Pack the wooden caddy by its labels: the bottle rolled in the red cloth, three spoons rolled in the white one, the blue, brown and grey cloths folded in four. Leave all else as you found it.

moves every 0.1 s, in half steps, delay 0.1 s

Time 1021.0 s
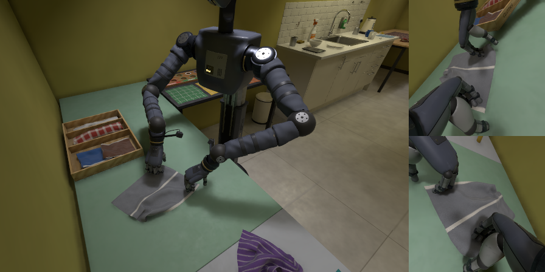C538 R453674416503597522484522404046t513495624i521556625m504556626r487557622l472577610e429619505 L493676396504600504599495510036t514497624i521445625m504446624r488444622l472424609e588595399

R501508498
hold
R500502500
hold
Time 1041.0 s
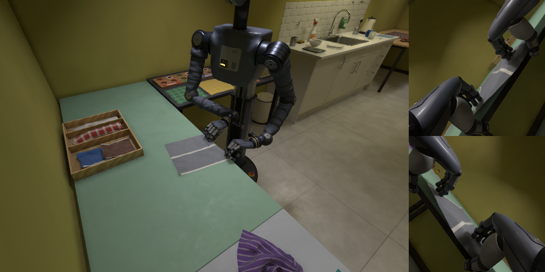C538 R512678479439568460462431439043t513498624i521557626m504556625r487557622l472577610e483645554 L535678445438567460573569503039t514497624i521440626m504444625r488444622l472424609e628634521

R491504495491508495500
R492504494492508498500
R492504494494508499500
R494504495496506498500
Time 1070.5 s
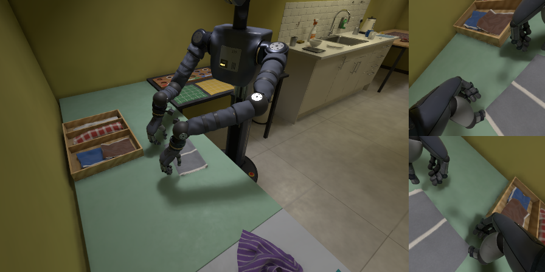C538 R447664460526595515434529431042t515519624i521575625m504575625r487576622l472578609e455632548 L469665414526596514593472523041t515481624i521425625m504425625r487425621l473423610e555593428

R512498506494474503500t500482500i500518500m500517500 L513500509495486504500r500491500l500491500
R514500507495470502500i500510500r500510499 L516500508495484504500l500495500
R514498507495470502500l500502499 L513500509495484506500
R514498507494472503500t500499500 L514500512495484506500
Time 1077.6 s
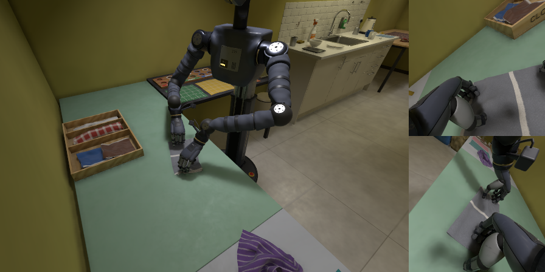C538 R473676472499600505519505402042t514498624i521554625m504555625r488556622l468591609e456636571 L482676425498600500580501561033t516474623i521428625m504424624r487424621l473423609e578602425

R520506508502522501500 L484504501500522500500t499501501m500503501r500507500l500506500
R519506507501522498500 L483506502502522501500t499502501m500502501r500506500l500506500
R519506507501522498500 L482508504502522501500i500501500r500505500l500505500
R520506506502522501500 L484508505500522500500t500501500m500501500
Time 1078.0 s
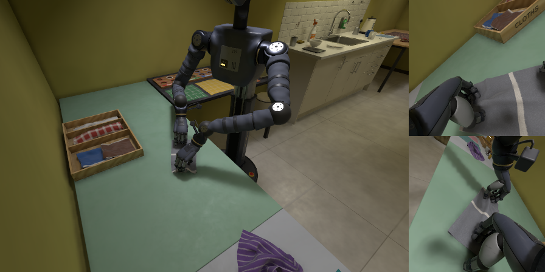C538 R477676474501600505503505400042t514498624i521554625m504555625r488556622l468591609e462639573 L479676426498600501588501547029t515475624i521431625m504430624r487432621l473430609e576599424

R520504506502522501500 L483508507500522500500r500502500l500502500
R520506506503522499500 L483508507500522500500
R520506506500522500500 L484506510500522500500t501500501m500500501r500501500l500501500
R520506506500522500500 L485506512500522500500t500500501
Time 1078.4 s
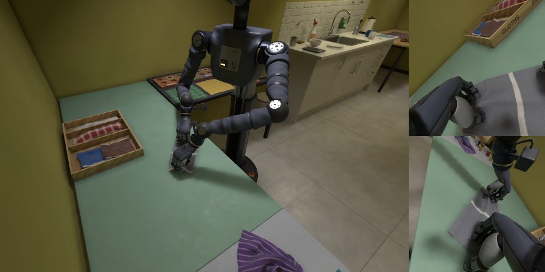C538 R482676475501600505484505401042t514498624i521554625m504555625r488556622l468591609e469642574 L475676428498600501596501529030t515476624i521432625m504431624r487435621l473433609e572597424

R521506507503522499500 L484506514500522500500
R521506507503522499500 L484506514502522501500r500501500l500501500
R521506507502522501500 L485506515502522501500
R520506506500522500500 L484506517500522500500i500501501l500501500
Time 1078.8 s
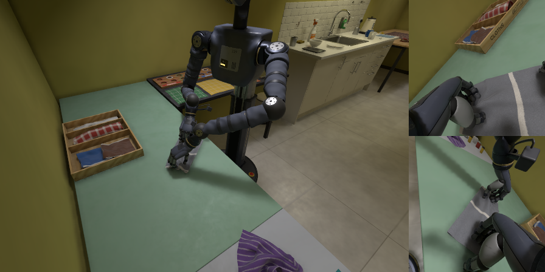C538 R486676476502600505468505405042t514498624i521554625m504555625r488556622l468591609e477645574 L471676431498600502599501513031t514478625i521432625m504431625r487436621l472434609e568593424

R520504506500522500500 L486506518500522500500r500501500
R521506507503522499500 L487506520502522501500m500501500l500501500
R521504507503522499500 L487506520502522501500t501498500i500501500r500501500l500501500
R520504506502522501500 L488506523500522500500r500501500l500501500
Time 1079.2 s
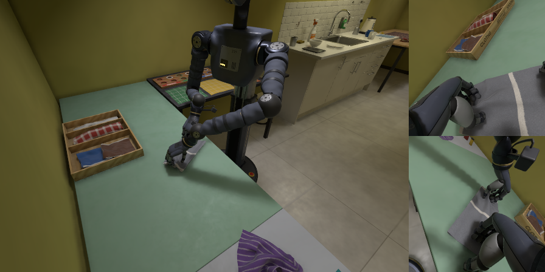C538 R490676477503600505452505412042t514498624i521555625m504555625r488556622l468591609e486647573 L468676435499600502600501497030t514477625i521433626m504432625r487437621l472435609e563591424

R520506506500522500500 L489506526500522500500l500501500
R521506504501522498500 L489506526500522500500t501498500m500501501r500501500
R520504506503520499500 L491506527500522500500i500501500l500501500
R520506506502520501500 L492506528502522501500t501498500r500501500
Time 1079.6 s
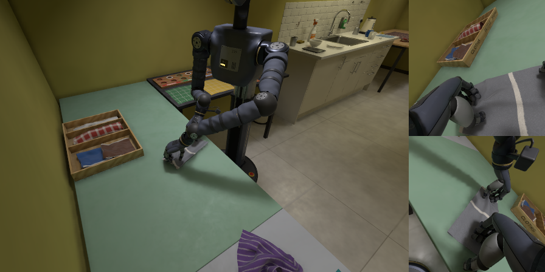C538 R494676478504600504440505420042t514498624i521555625m504555625r488556622l468591609e494648572 L466676439499600501598501482028t514476625i521433625m504433625r487438621l472436609e559591425

R522506505500522500500 L493506530502524501500t501498500i500501500m500501500r500501500l500501500
R522506505500522500500 L494506533501524498500i500501500r500501500l500501500
R520506506503522499500 L495506531501522498500t501498500r500501500l500501500
R520506506503522499500 L495506531500522500500t501498500i500501500r500501500l500501500
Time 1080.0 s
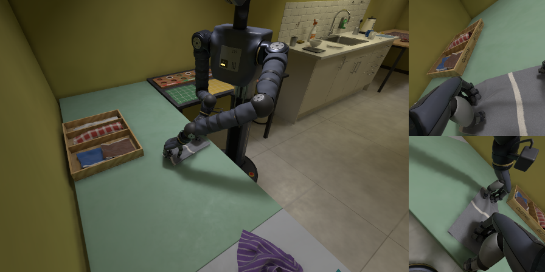C538 R498676479504600503428505431042t514498624i521555625m504555625r488556622l468591609e502648571 L464676445500600502594501466025t514475625i521435625m504435625r487439621l472437609e557594427

R520506506500520500500 L497506532502520501500r500501500l500501500
R518506505500518500500 L499506529502518501500t501498500i500501500r500501500
R514506503503514499500 L500506522501514498500m500501500l500501500
R510506503503510499500 L500506518501510498500t501498500r500501500
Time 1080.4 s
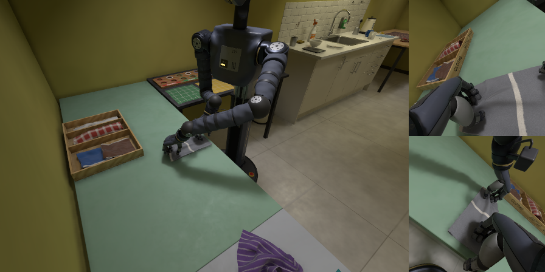C538 R502676479504600502418505443042t514498624i521555625m504555625r488556622l468591609e509648570 L464676452500600502588501452023t514474625i521436625m504435625r487441621l472439609e556596429

R506506501501506498500 L501506512500508500500
R504506502 L501506507i500501500r500501500l500501500
Lt501498500
hold
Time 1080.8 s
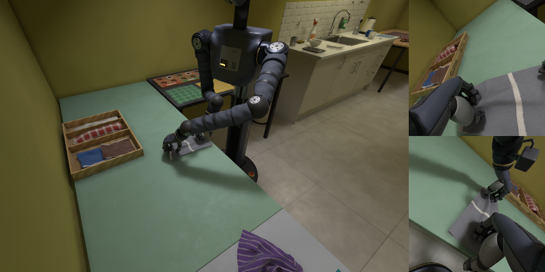C538 R503676479505600502417505445042t514498624i521555625m504555625r488556622l468591609e510648570 L464676453500600502586501449021t514473625i521437625m504437625r487442621l472440609e555597429

Lm500501501r500501500
L500502500t501500500i500499500m500499501r500498501l500498501
L502504501t501507500i500491501m500491501r500489501l500489501
L501506503t500514500i500484500m500484500r500483501l499485501
Lt500516500i500483500m500484500r500480500l500482500
Lt500513500i500486499m500485500l500486499
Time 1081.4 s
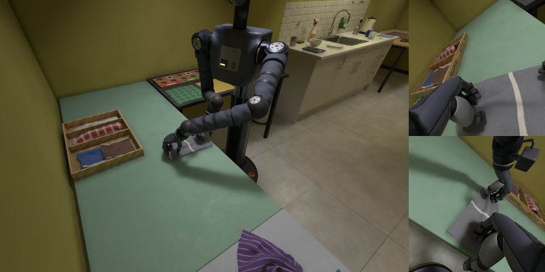C538 R503676479505600502417505445042t514498624i521555625m504555625r488556622l468591609e510648570 L464676453499600502586501449039t515480625i521426626m504426625r487429623l471427610e555597429

Lt501510500m500490500r500492499l501491499
Lt501507499i500498500m500492500
Li500501500
Lm500497500
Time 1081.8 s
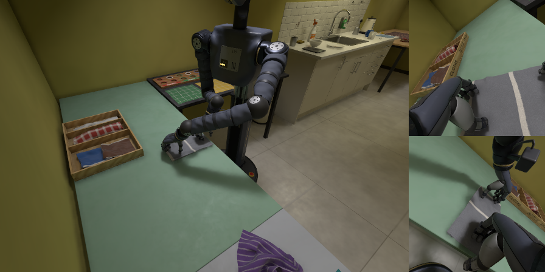C538 R503676479505600502417505445042t514498624i521555625m504555625r488556622l468591609e510648570 L464676453500600502586501449059t515490624i521416625m504415625r487418622l472415609e555597429

Li500501500
Lm500498500
Lt501501501m500499501
hold
Lt500495501i500502500r500504500l500504500
Lt500490500i500504500m500501500
Lt501485499i500507500m500503500
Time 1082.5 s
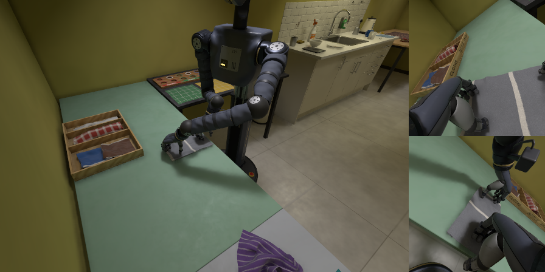C538 R503676480505600502417505445042t514498624i521555625m504555625r488556622l468591609e510648570 L464676453500600502586501449056t515488624i521419625m504415625r487420622l472419609e555597429

Lt501487499i500506500m500504500r500502500l500502500
Lt501493499i500505500m500504500r500504500l500504500
Lt500498500m500505500r500506500l500505500
Li500502500r500506500l500505500
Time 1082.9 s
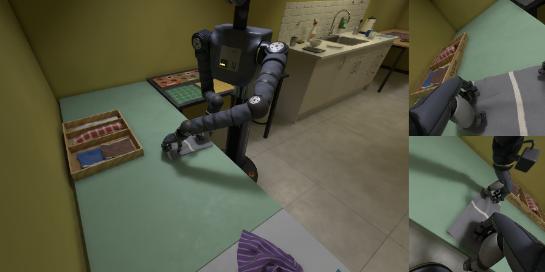C538 R503676479505600502417505445042t514498624i521555625m504555625r488556622l468591609e510648570 L463676453499600502586501449039t516477624i521426625m504421625r487426622l472424609e555597429

Lt500501500l500504500
Lm500502500r500503500
L501502498t500502500l500502500
L504492497
L505478496
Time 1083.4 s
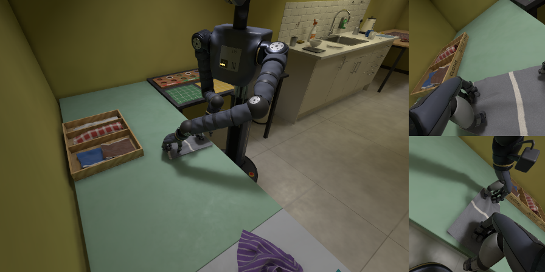C538 R503676479505600502417505445042t514498624i521555625m504555625r488556622l468591609e510648570 L464676453500600502586501449038t516478624i521427625m504423625r487429622l472427609e556596429

L505462491500498500500t500501501
L507454486500496500500t500510501i500491500m500495501r500489500l501489500
L510454480499494502500l501490500
L515456476499490502500r500490500l501492499
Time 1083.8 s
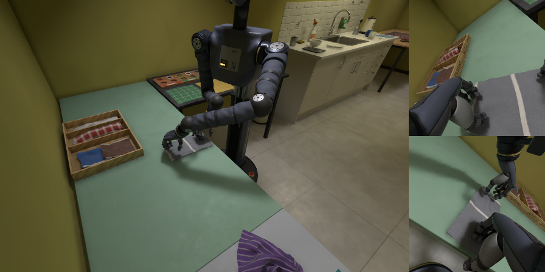C538 R503676479505600502417506445042t514498624i521555625m504555625r488556622l468591609e510648570 L465667451499600502587501451047t515483625i521422625m504421625r487424622l472421610e559591425

L518458469498488504500m500498500l500496499e527462478
L521462464498490504500
L522464462498490504500
L523466460497488501500
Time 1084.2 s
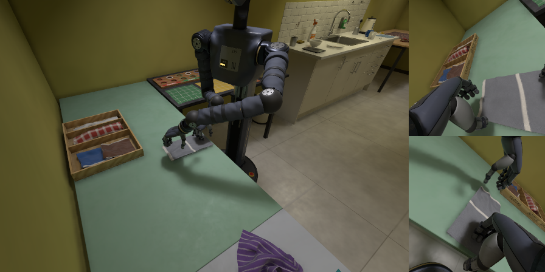C538 R503676479505600502417506445042t514498624i521555625m504555625r488556622l468591609e510648570 L469658444496600500591503458056t515488625i521418625m504418626r487418622l473415609e567584421

L523468460497488501500
L523470460499490502500
L521470459499492502500
L520472458499492502500
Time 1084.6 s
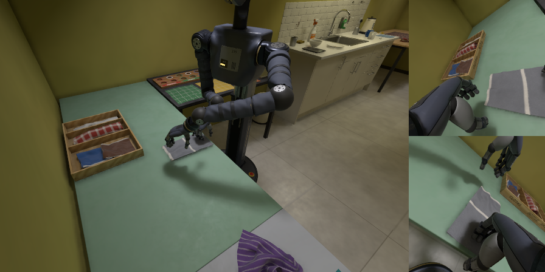C538 R503676479505600502417506445042t514498624i521555625m504555625r488556622l468591609e510648570 L474651435495600498594504466056t515488625i521418625m504417626r487417622l473415609e575579418

L520476458499494502500
L520478457499494502500e528482494
L520480458499494502500e525484495
L517484464499494502500
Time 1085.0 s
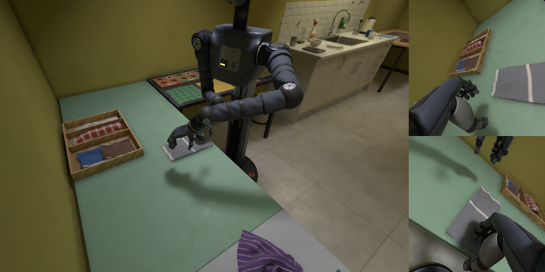C538 R503676479505600502417505445042t514498624i521555625m504555625r488556622l468591609e510648570 L479645424493600497596506471056t515488625i521418625m504417626r487417622l473415609e581576417

L513490471499494502500
L508492480
L505496491
hold
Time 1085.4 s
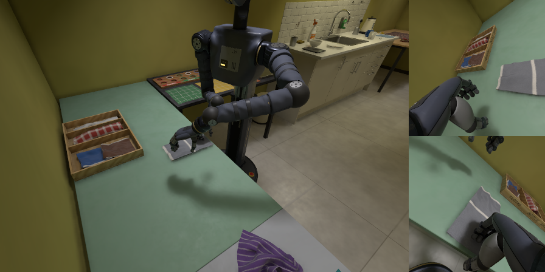C538 R503676479505600502417505445042t514498624i521555625m504555625r488556622l468591609e510648570 L481643420492600496596506474056t515488625i521418625m504417626r487417622l473415609e584576417

hold
R501504503502500501500
R504506505500500504500
R507506508495500509500
R510506512494500512500
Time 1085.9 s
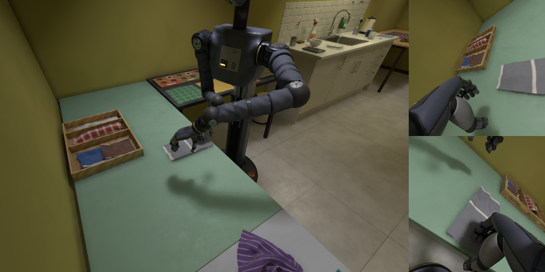C538 R504676480502600501417503445042t514498624i521555625m504555625r488556622l468591609e510648571 L481643420493600496596506474056t515488625i521418625m504417626r487417622l473415609e584576417

R512506511492500516500
R511506510488498519500
R511506510488498519500
R509506509488500519500
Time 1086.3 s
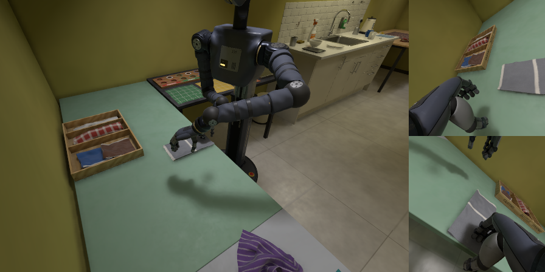C538 R505676481490599493418488445043t514498624i521556625m504556625r488556622l468591609e510647576 L481643420493600496596506474056t515488625i521418625m504417626r487417622l473415609e584576417

R508506506488500519500
R508506506490498520500
R508506506489498517500
R506506505489500517500
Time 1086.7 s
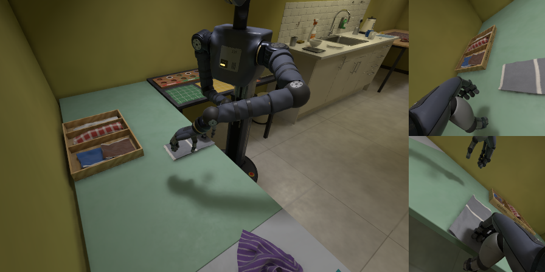C538 R507677482476596485421471446043t514498624i521556625m504556625r488556622l468591609e509647579 L481643420493600496596506474056t515488625i521418625m504417626r487417622l473415609e584576417

R506506505488500519500
R506506505488498519500
R508506506488498519500
R508506506488500519500
